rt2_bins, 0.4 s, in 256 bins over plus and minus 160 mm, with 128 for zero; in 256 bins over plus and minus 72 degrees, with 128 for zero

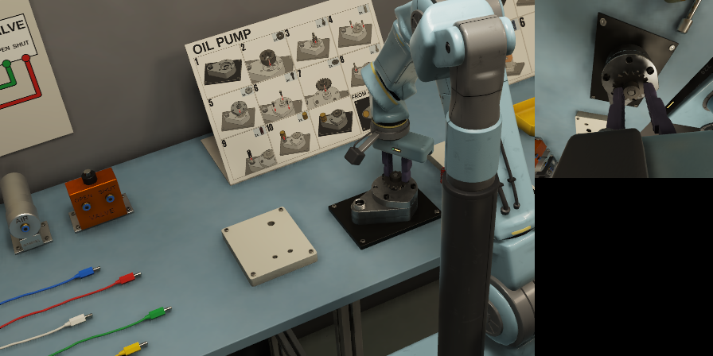R 448 -27 92, 0 0 -100, -87 -49 0, 25. Camera -518 540 972, 75 -25 -61, -40 -91 -12

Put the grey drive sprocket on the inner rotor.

0 121 106 149 128 128 168 119
